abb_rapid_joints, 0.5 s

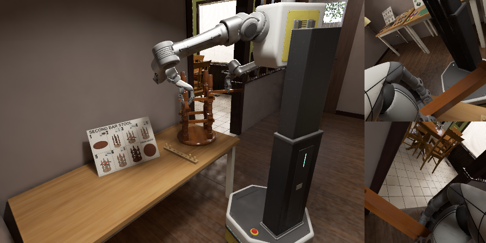R joints 52 34 -84 103 21 -88 112, 611 -99 965, -1 0 -100, 92 -40 -1, 14, tips 16 32 134, 25 62 135, 8 63 134, -11 63 131. L joints 17 75 -44 93 -68 73 71, 399 387 1001, 0 1 -100, 41 91 1, 14, tips 15 -32 134, 25 -62 135, 7 -62 135, -11 -62 131. Torso joints 935. Base. Camera -745 968 1411, 83 -40 -39, -44 -89 -4
T_ROB_R: MoveAbsJ [52.2,34.4,-84.3,103.2,20.7,-87.7,112.4], vmax, fine, tool0;
T_ROB_R: g_MoveTo 14.4;
T_ROB_R: Set_thumb [15.5,32.0,133.7];
T_ROB_R: Set_index [25.4,62.1,134.9];
T_ROB_R: Set_middle [7.6,63.1,134.2];
T_ROB_R: Set_ring [-11.3,63.3,131.0];
T_ROB_L: MoveAbsJ [17.2,75.1,-43.5,93.1,-68.5,72.6,71.1], vmax, fine, tool0;
T_ROB_L: g_MoveTo 14.0;
T_ROB_L: Set_thumb [15.4,-31.5,134.0];
T_ROB_L: Set_index [25.1,-61.7,135.2];
T_ROB_L: Set_middle [7.3,-61.7,135.2];
T_ROB_L: Set_ring [-11.2,-61.6,131.1];
Set_torso [934.9];
Set_base [0.0,0.0,0.0];

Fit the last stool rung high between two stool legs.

T_ROB_R: MoveAbsJ [53.3,33.0,-84.9,102.2,21.3,-88.0,113.0], vmax, fine, tool0;
T_ROB_R: g_MoveTo 0.0;
T_ROB_R: Set_thumb [7.6,58.9,123.5];
T_ROB_R: Set_index [22.1,46.7,128.1];
T_ROB_R: Set_middle [7.0,57.3,131.6];
T_ROB_R: Set_ring [-11.6,59.8,129.7];
T_ROB_L: MoveAbsJ [21.9,71.5,-44.8,89.5,-69.5,74.8,72.6], vmax, fine, tool0;
T_ROB_L: g_MoveTo 0.0;
T_ROB_L: Set_thumb [15.5,-60.5,123.8];
T_ROB_L: Set_index [22.0,-47.3,128.8];
T_ROB_L: Set_middle [6.3,-52.0,130.5];
T_ROB_L: Set_ring [-11.2,-57.2,129.4];
